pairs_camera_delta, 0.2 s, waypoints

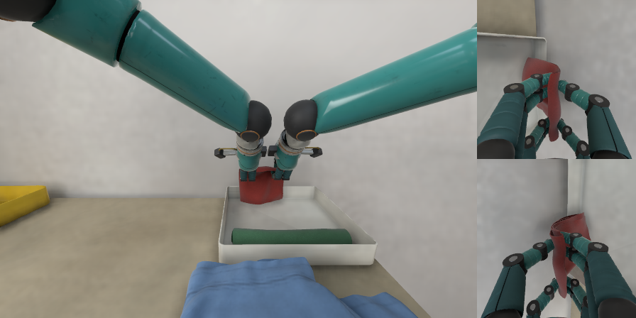R 119 31 522, 0 43 90, 0 90 -43, 2, tips 0 -10 144, 12 9 146, -12 8 145. L 26 33 520, 1 44 90, 0 -90 44, 2, tips 0 9 144, 12 -9 145, -12 -9 145. Base. Head 0 14. Camera 288, 0 -97 -25

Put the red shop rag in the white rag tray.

R: position x=+0 y=+7 z=-4 rotation rx=-0.2 ry=+0.0 rz=+0.0 grip=-2 thumb thumb_x=+0 thumb_y=+7 thumb_z=-3 index index_x=+0 index_y=-5 index_z=-2 middle middle_x=+0 middle_y=-5 middle_z=-2 | L: position x=+0 y=+6 z=-5 rotation rx=-0.5 ry=+0.0 rz=+0.0 grip=-2 thumb thumb_x=+0 thumb_y=-7 thumb_z=-3 index index_x=+0 index_y=+5 index_z=-2 middle middle_x=+0 middle_y=+4 middle_z=-2 | base forward=+0 left=+0 turn_left=+0.0
